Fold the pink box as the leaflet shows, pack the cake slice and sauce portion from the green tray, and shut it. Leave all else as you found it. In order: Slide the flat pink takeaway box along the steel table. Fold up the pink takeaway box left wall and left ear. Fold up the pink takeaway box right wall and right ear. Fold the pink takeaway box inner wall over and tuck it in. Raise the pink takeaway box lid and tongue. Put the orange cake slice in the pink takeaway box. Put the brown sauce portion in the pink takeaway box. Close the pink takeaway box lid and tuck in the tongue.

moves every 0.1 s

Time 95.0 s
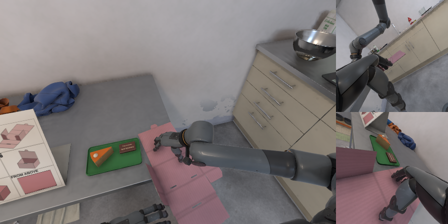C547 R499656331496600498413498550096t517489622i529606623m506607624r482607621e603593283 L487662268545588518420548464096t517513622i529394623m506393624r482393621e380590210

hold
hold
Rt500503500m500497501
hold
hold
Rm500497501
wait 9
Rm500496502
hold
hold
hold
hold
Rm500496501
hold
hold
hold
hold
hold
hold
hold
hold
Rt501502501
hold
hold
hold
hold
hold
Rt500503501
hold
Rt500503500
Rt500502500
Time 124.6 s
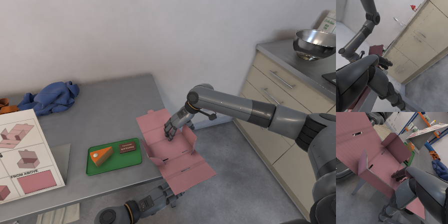C547 R514654357510599510407513465096t517487622i529607623m506609625r482607621e591581303 L499665293540582542421554469096t517513622i529394623m506393624r482394621e399613210

L491472513499508501500
L494482510499505501500
Ri500496502m500497500 L498492505r500499499
Lr500499499
Rt501502501i499494502m500497500
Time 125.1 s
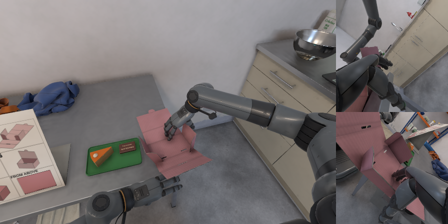C547 R514654357509599509407512465096t516485621i529610622m506609625r482607621e591581303 L497657295541583538418552475096t517513622i529394623m506393624r482394622e390605222

Rt501503501
Ri499493503
R503510498i499492503
R507510499t502503501i499492503
R509511500i499491503 Lr500499499
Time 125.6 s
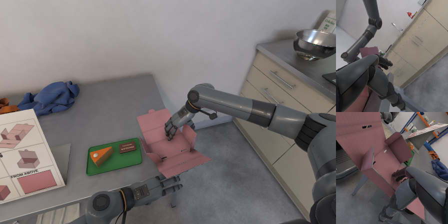C547 R515654357509599509407512466096t517488622i530611621m506608625r482607621e591581303 L497657296542583538419552475096t517513622i529394623m506393624r482393621e390605222

R510510501i499489504 Lr500499499
R510510501i499487505m500499500
Ri498485505m500497500
Rt499500500i498485505
Ri499486505m500496501
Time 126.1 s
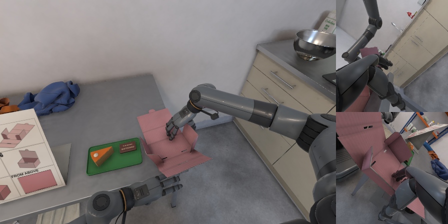C547 R516654358509599509407511466096t518488622i529608623m506607624r482607621e592581302 L497657296541583538418552475096t517513622i529394623m506393624r482393620e390605222

R508510500i499486504
Ri499487504
Ri498485504m500499500
R506510500 Lr500500501
Ri498484505
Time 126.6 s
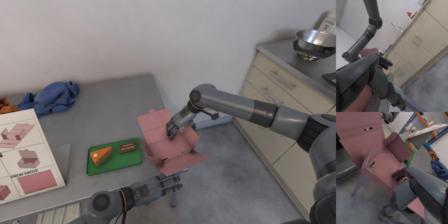C547 R517654358508599509407511466096t517489622i529609622m506608624r482607621e592581302 L497657296541583538419552475096t517513622i529394623m506393624r482392621e390605222

hold
R506509500i498483505m500498501
hold
hold
Rm500498501 Lr500500499
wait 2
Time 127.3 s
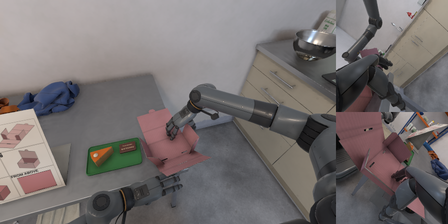C547 R516654358509599509407511466096t517489622i529605624m506607625r482607621e592581302 L497657296541583538419552475096t517513622i529394623m506393624r482393621e390605222

hold
Rt499501499
hold
Ri499488503
Rt500498500
Ri499489503
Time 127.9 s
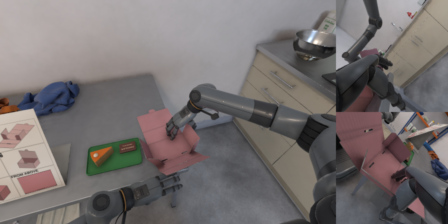C547 R517654358509599509407511466096t517489621i529604624m506607625r482607621e592581302 L497657296541583538419552475096t517513622i529394623m506393624r482393621e390605222

Ri499489503
Rt501499500i499490503
Rm500497500
Ri499491502 Lr500499500
Ri499492502
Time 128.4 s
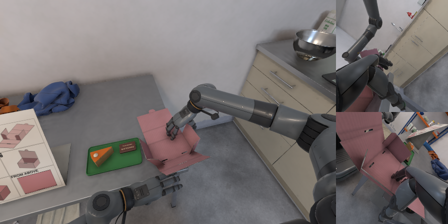C547 R517654358509599510407511466096t517487622i529603624m506608624r482607621e592581302 L497657296541583538419552475096t517513622i529394623m506393624r482393621e390605222

Ri499493502m500497501
Rt500501500m500497501 Lr500500501
Rt499501500i500495501
Ri500496501
Lr500501500
Ri500497501m500497502
Ri500498500
Ri500499500 Lr500500499
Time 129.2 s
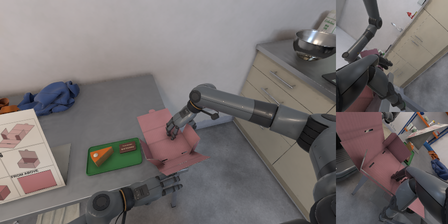C547 R517654358509599510407512466096t517488622i529602625m506608625r482607621e592581302 L497657296541583538418552475096t517513622i529394623m506393624r482394622e390605223

hold
R505510500i500501499m500496501 Lr500499499
Rm500495501
Ri500502499
Ri500503498
Ri500504498
Ri501505498m500494502
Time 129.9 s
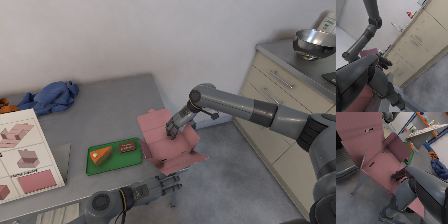C547 R517654358509599510407512465096t517488622i529603624m506609624r482607621e592581302 L497657296541583538419552475096t517513622i529394623m506393624r482393621e390605222

Ri501505497
Ri501506497m500493502
Ri501506497 L500501502
Ri501507497m500492502 Lr500499501
Ri501507496
Rt500499500i501508496m500491502 Lr500500501
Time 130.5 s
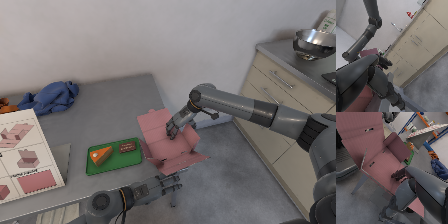C547 R517654358509599510407512465096t517488622i529606624m506609624r482607621e592581302 L497657296541583538419552475096t517513622i529394623m506393624r482392621e390605222

Ri501508496 Lr500501500
Ri501507496m500491502
Rm500490502
Rt501501501
hold
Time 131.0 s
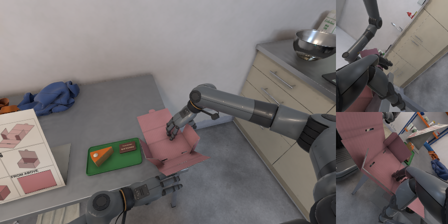C547 R517654358509599510407512465096t517486621i529609622m506609624r482607621e592581302 L497657296541583538418552475096t517513622i529394623m506393624r482393621e390605222

Rm500490502
Rm500489502
L499497502499501500500e500499500
Rt500501500i500504497 L494485504499505500500e490488509
Ri500504498m500489503 L490473506499508500500
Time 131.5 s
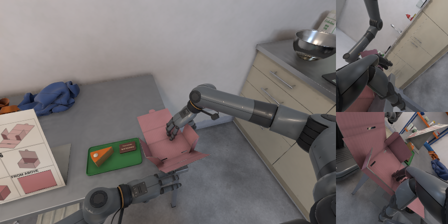C547 R517654358509599510407512465096t517488622i529609622m506608624r482607621e592581302 L495653297543583536417552479096t517513622i529394623m506393624r482393621e388604224

Ri500503498 L489465511499508501500r500500499
Rm500489503 L490465516499507501500
L489472524500507500500r500500499
Ri500503498m500489502 L487482530500507498500
Rt500501500i500503498 L486490532500509497500
